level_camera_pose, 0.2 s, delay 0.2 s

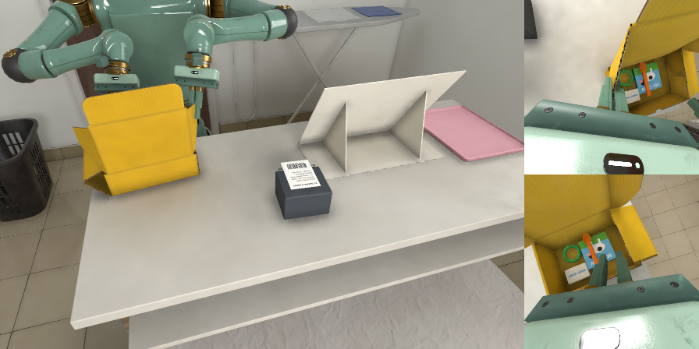R -405 464 845, 4 77 -63, -98 -9 -16, 16. L -184 439 821, -10 88 -46, -99 -6 10, 2. Base. Camera 1400, 0 62 79, 100 1 0
R399616461504577437402491484016 L454610455490588454401494510002 B500500500

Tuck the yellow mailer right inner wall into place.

R403624461493590458403484481016 L458610454478587456405491531000
